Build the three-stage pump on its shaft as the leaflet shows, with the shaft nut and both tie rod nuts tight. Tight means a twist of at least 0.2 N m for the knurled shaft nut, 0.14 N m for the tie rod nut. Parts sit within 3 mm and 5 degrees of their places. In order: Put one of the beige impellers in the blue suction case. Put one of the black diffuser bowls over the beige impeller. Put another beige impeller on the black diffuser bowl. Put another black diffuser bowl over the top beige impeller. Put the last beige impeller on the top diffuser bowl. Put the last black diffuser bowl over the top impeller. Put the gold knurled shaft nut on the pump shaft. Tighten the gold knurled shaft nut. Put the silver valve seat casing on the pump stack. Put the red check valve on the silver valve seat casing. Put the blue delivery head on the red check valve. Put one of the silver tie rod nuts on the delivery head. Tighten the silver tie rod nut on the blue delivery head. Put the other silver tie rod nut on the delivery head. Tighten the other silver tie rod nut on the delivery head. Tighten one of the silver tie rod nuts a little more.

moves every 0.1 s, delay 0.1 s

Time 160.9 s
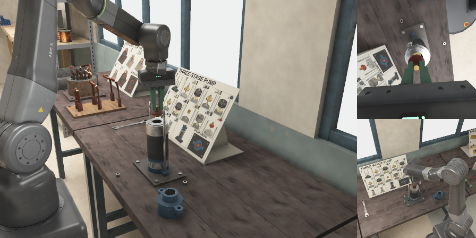C521 R484592509500600500405500468013e432479455

hold
hold
hold
R500502498
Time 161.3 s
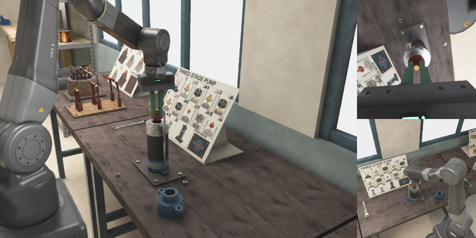C521 R484594509500600500405500468013e432480455

R499503498
R499504498
R500505499
R500506499
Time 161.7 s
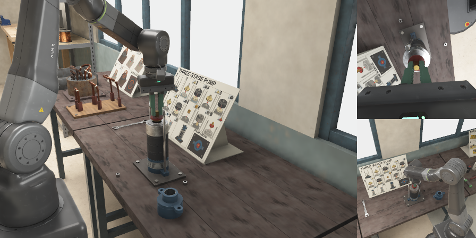C521 R484596509500600500405500468013e433480455

R499505498
R499504498
R500504499
R500503499
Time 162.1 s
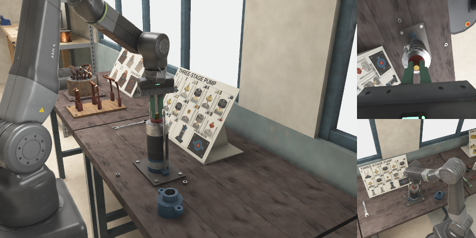C521 R484597509500600500405500468013e433480456

R500502498
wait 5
R500501498
hold
hold
R500502498500500500515
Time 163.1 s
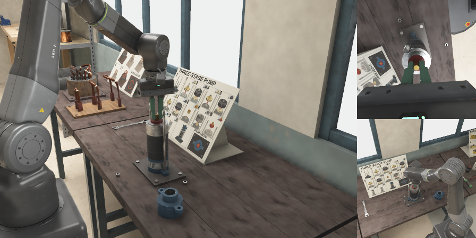C521 R484598509500600500405500468013e433480457

hold
hold
hold
hold
R500500499
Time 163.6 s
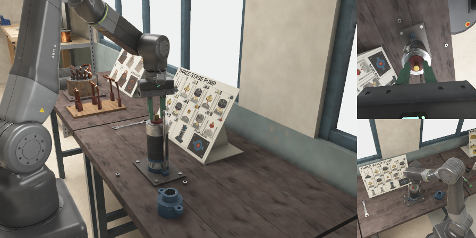C521 R484598509500600500405500468028e433480457

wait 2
R500492499
R500482499
R500472498
R501467497500499500500
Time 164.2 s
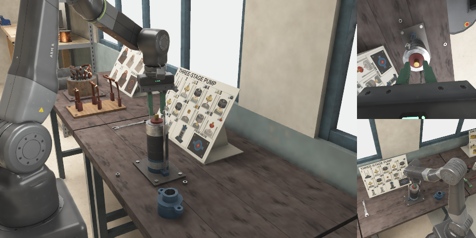C521 R484591509500600500405500468028e431479453

R502472492500493500500
R503481486500487500500
R504491483500484501500
R504498482500483501500
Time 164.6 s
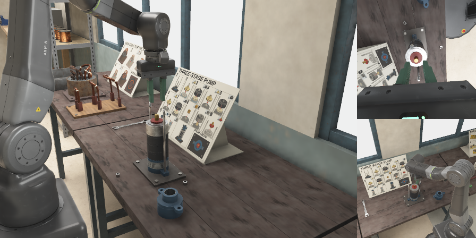C521 R485581504500600500412500452028e428476446

R504501482500483500500
R503501482500483500500
R503501482500483500500
R505501482500483500500
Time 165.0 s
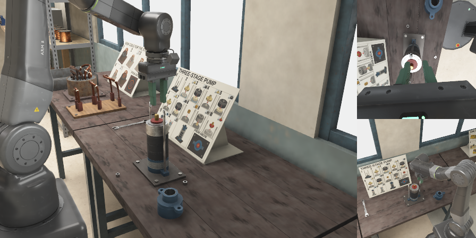C521 R486581497500600500428500431028e427475443

R505502482500483500500
R504503481500483500536
R504504481500483500500
R504505481500483500500
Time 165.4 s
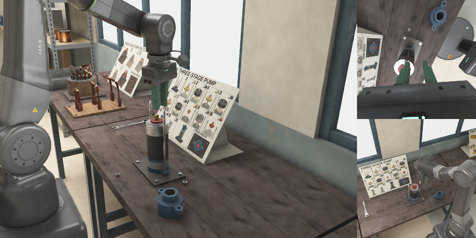C521 R488582489500600500449500414028e427475440

R504506481500483499500
R504507481500483499500
R504508480499483500500
R504510479499483500500
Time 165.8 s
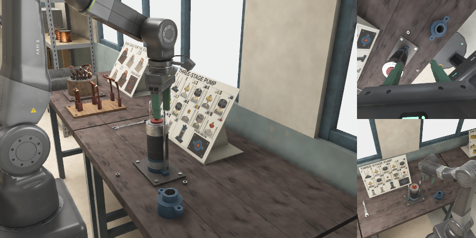C521 R490585481500600500473500404064e427474437

R504513479500483500500
R505514478500483500500
R505516478500483500500
R504516478500483500500
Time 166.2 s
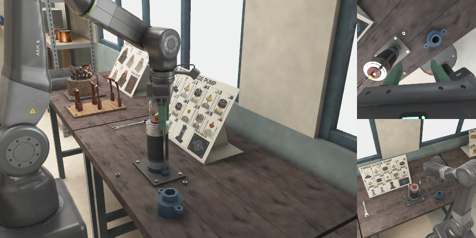C521 R492591472500600500500500400064e429475437

R504516477500483500500
R505516477500484500500
R506516477500484500500
R505517477499483500500
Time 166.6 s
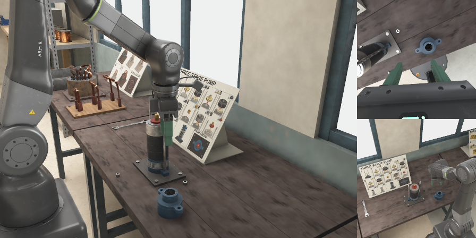C521 R494598462500600501525501403064e433475436

R505521478499483500500
R504526479500484500500
R504535483500487500500
R503542488500491499500
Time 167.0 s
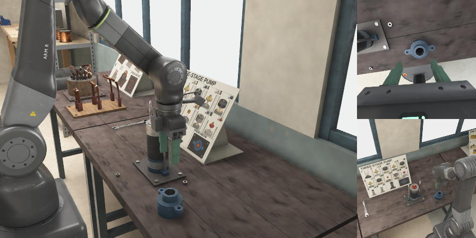C521 R495610453499600500547500412064e442478439

R502541493500495499500
R500534497
R500525499500500500500
R499517499
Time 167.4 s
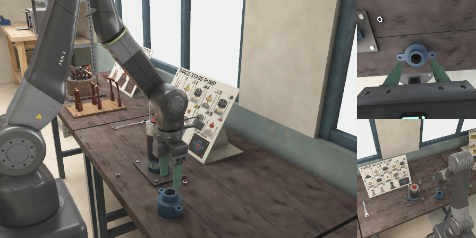C521 R496625452500600500551500414064e455485445

R499509498
hold
hold
R500501499
R500502499500500500493
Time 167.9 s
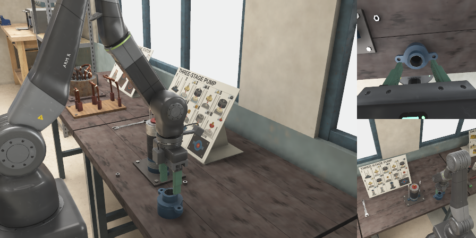C521 R496627452500600500551500414064e457486446

R500504499
R500507499
R500511499
R500514498
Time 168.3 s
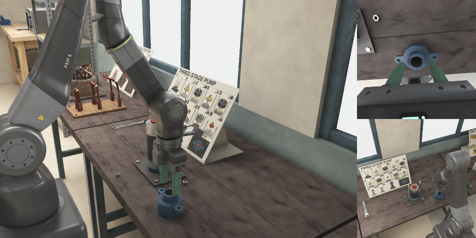C521 R496629452500600500551500414057e459487448

R499513498
R499512499
R500510499
R501507499
